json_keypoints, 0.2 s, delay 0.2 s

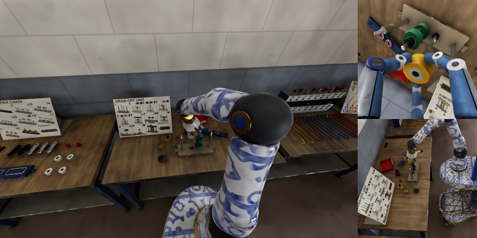R 486 11 1071, 20 -31 -93, 14 95 -28, 41, tips 0 -19 146, 16 12 147, -41 22 150. Base. Camera 23 145 1621, 73 -6 -68, -8 -100 0
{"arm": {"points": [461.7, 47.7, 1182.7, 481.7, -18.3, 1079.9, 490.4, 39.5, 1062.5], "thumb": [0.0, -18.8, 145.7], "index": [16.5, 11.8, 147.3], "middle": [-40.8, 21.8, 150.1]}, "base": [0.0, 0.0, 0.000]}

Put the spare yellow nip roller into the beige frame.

{"arm": {"points": [461.4, 48.0, 1172.8, 482.5, -10.8, 1067.8, 489.1, 32.6, 1054.8], "thumb": [0.0, -17.3, 145.0], "index": [10.1, 12.1, 145.6], "middle": [-27.7, 15.5, 148.2]}, "base": [0.1, 0.0, 0.000]}
